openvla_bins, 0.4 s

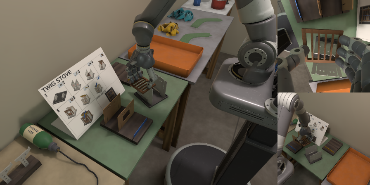R 18 -60 960, -1 73 68, -71 -49 51, 65, tips 0 -46 176, 30 42 178, 0 42 178, -30 42 178. Base. Camera 810, -1 -73 -68

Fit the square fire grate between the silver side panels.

160 98 185 128 141 141 84 128 128 128 128 128 128 128 128 128 128 128 128 128 128 128
